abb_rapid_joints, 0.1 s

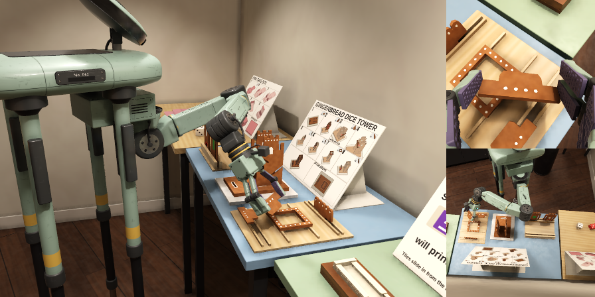R joints 8 107 78 131 109 77 -72, 363 -486 960, 24 -60 -76, -95 -29 -7, 92. Torso joints 618. Base. Camera -288 -1116 1418, 57 75 -32, 80 -61 1
MoveAbsJ [8.2,107.0,77.8,130.7,108.7,76.9,-71.5], vmax, fine, tool0;
g_MoveTo 92.3;
Set_torso [617.7];
Set_base [0.0,0.0,0.0];

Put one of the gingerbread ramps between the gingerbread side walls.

MoveAbsJ [4.0,104.7,73.7,123.1,93.5,73.2,-44.6], vmax, fine, tool0;
g_MoveTo 82.8;
